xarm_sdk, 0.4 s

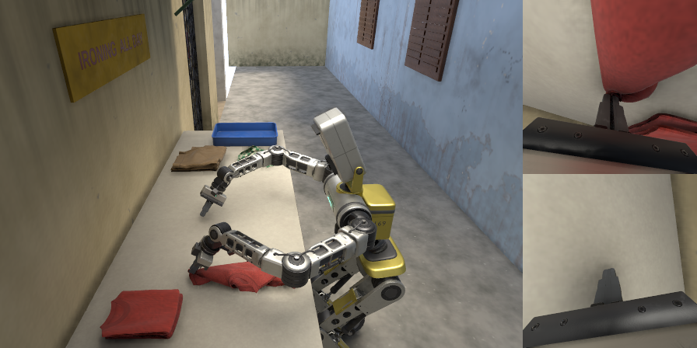R 648 -173 31, 52 27 -81, 84 1 55, 0. L 644 196 32, 53 -10 -84, 2 99 -11, 3. Base. Camera 428 1203 923, -3 -89 -45, -100 4 -1
right.set_servo_cartesian([648.2, -173.4, 30.8, 146.1, -12.5, 99.1])
right.set_gripper_position(0)
left.set_servo_cartesian([643.6, 195.7, 31.5, -172.7, 32.0, -177.5])
left.set_gripper_position(21)
base.move(0.0, 0.0, 0.0)

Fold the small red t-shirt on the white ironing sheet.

right.set_servo_cartesian([639.2, -174.2, 40.9, 146.9, -13.4, 101.0])
right.set_gripper_position(53)
left.set_servo_cartesian([632.5, 195.2, 55.9, -171.1, 32.5, -176.9])
left.set_gripper_position(41)
